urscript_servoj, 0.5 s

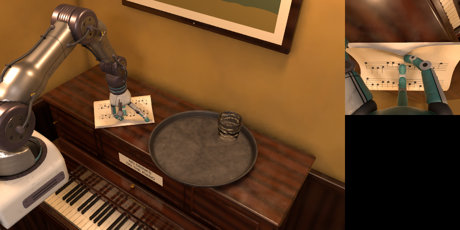R joints -10 62 90 21 -93, 492 77 1135, 12 2 -99, -23 97 -1, 66, tips 0 -93 106, 9 5 123, -15 9 123. Torso joints 982. Camera -166 -610 1892, 63 46 -63, 59 -81 1
servoj([-0.1736, 1.0747, 1.5791, 0.3652, -1.6289])
rq_move(113)
set_thumb([0.000, -0.093, 0.106])
set_index([0.009, 0.005, 0.123])
set_middle([-0.015, 0.009, 0.123])
set_torso([0.982])

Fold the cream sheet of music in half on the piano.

servoj([-0.1733, 1.0975, 1.5196, 0.4420, -1.6572])
rq_move(114)
set_thumb([0.000, -0.094, 0.105])
set_index([0.007, 0.004, 0.123])
